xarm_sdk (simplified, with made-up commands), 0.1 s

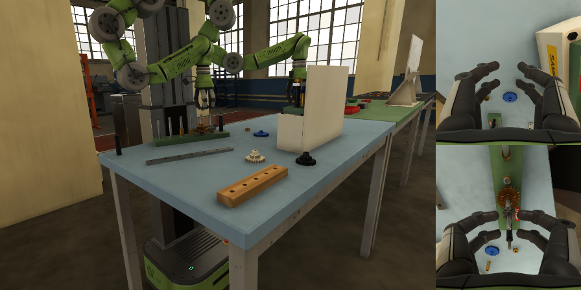R 131 15 986, 0 0 -100, -93 37 0, 26, tips 18 -21 130, 18 21 130, -18 21 130, -18 -21 130. L 364 397 1005, 0 0 -100, 92 -38 0, 30, tips 18 23 147, 18 -23 147, -18 -23 147, -18 23 147. Base. Camera 903 -686 1118, -68 68 -27, 71 70 -3
right.set_servo_cartesian([131.3, 15.5, 985.8, 179.9, -0.1, -112.0])
right.set_gripper_position(178)
right.move_thumb(18.1, -21.4, 130.3)
right.move_index(18.4, 21.1, 130.3)
right.move_middle(-18.4, 21.4, 130.4)
right.move_ring(-18.4, -20.8, 130.4)
left.set_servo_cartesian([364.2, 396.7, 1005.3, -179.9, 0.0, 67.4])
left.set_gripper_position(203)
left.move_thumb(18.5, 22.8, 146.7)
left.move_index(18.4, -23.4, 147.1)
left.move_middle(-18.4, -23.3, 146.9)
left.move_ring(-18.4, 22.7, 146.9)
base.move(0.0, 0.0, 0.0)

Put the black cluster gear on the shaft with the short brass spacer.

right.set_servo_cartesian([138.7, 13.8, 985.5, 179.9, -0.2, -113.0])
right.set_gripper_position(179)
right.move_thumb(18.1, -21.3, 130.3)
right.move_index(18.4, 21.2, 130.3)
right.move_middle(-18.4, 21.2, 130.4)
right.move_ring(-18.4, -20.3, 130.5)
left.set_servo_cartesian([364.1, 396.7, 1005.3, -179.9, 0.0, 67.4])
left.set_gripper_position(201)
left.move_thumb(18.5, 22.2, 146.7)
left.move_index(18.4, -23.5, 147.0)
left.move_middle(-18.4, -23.4, 146.9)
left.move_ring(-18.4, 23.1, 146.8)
base.move(0.3, 0.0, 0.0)
